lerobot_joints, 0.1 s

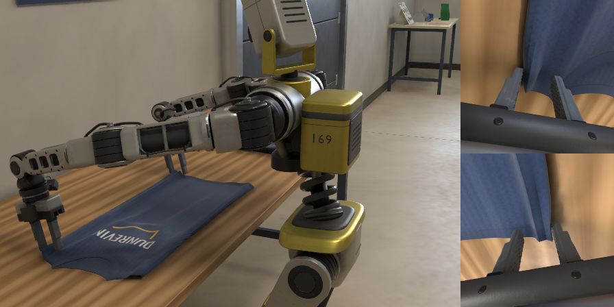R joints 80 32 -99 40 -82 88 -80, 534 -337 828, -25 0 -97, 97 -3 -25, 40. L joints 81 23 -104 33 -78 87 -82, 554 291 828, -24 1 -97, -97 3 24, 40. Torso joints 408. Base. Camera -386 1328 1457, 38 -88 -29, -92 -40 -1
{"right_j1.pos": 79.5, "right_j2.pos": 31.5, "right_j3.pos": -99.4, "right_j4.pos": 40.5, "right_j5.pos": -82.0, "right_j6.pos": 87.7, "right_j7.pos": -79.8, "right_grip.pos": 36, "left_j1.pos": 80.7, "left_j2.pos": 22.5, "left_j3.pos": -104.2, "left_j4.pos": 33.3, "left_j5.pos": -77.9, "left_j6.pos": 86.8, "left_j7.pos": -81.7, "left_grip.pos": 37, "t1.pos": 407.7, "forward.pos": 0.0, "left.pos": 0.0, "turn_left.pos": 0.0}

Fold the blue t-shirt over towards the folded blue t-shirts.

{"right_j1.pos": 79.5, "right_j2.pos": 31.5, "right_j3.pos": -99.4, "right_j4.pos": 40.5, "right_j5.pos": -82.0, "right_j6.pos": 87.7, "right_j7.pos": -79.8, "right_grip.pos": 36, "left_j1.pos": 80.7, "left_j2.pos": 22.5, "left_j3.pos": -104.2, "left_j4.pos": 33.3, "left_j5.pos": -77.9, "left_j6.pos": 86.8, "left_j7.pos": -81.7, "left_grip.pos": 37, "t1.pos": 407.7, "forward.pos": -0.2, "left.pos": 0.0, "turn_left.pos": 0.0}
